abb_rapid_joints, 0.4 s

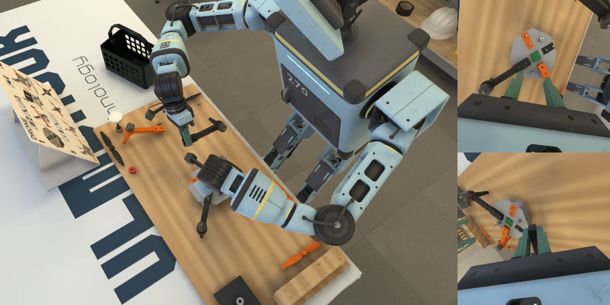R joints 78 53 -68 112 86 -72 57, 439 -169 901, -1 45 -90, -6 -89 -44, 14. L joints 90 20 -73 88 -90 90 -21, 463 24 928, -24 -27 -93, -97 -4 26, 42. Torso joints 454. Base. Camera 815 453 1946, -37 -41 -83, -81 59 7
T_ROB_R: MoveAbsJ [78.3,52.5,-67.7,112.3,86.5,-71.8,56.8], vmax, fine, tool0;
T_ROB_R: g_MoveTo 13.7;
T_ROB_L: MoveAbsJ [90.3,20.3,-72.9,88.3,-90.1,90.3,-20.7], vmax, fine, tool0;
T_ROB_L: g_MoveTo 42.1;
Set_torso [453.8];
Set_base [0.0,0.0,0.0];

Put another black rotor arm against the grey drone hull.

T_ROB_R: MoveAbsJ [79.0,45.0,-63.4,106.8,94.8,-64.9,51.4], vmax, fine, tool0;
T_ROB_R: g_MoveTo 0.1;
T_ROB_L: MoveAbsJ [85.8,25.8,-66.2,100.0,-85.9,81.6,18.9], vmax, fine, tool0;
Set_base [-0.1,0.1,0.0];
